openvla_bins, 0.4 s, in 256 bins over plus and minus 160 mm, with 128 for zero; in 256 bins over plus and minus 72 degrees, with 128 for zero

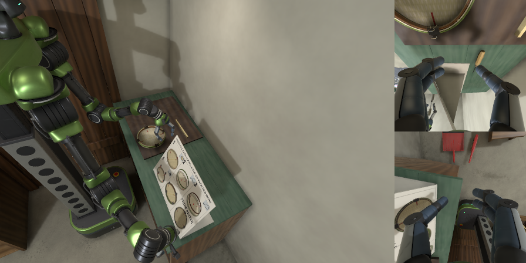R -131 488 813, -10 67 74, -72 46 -51, 46, tips 0 -32 146, 12 31 147, -12 31 147. L -195 30 1180, 14 86 49, 90 -32 30, 59, tips 0 39 146, 12 -37 147, -12 -37 147. Base. Camera 1035, 10 -67 -74

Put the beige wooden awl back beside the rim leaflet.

done
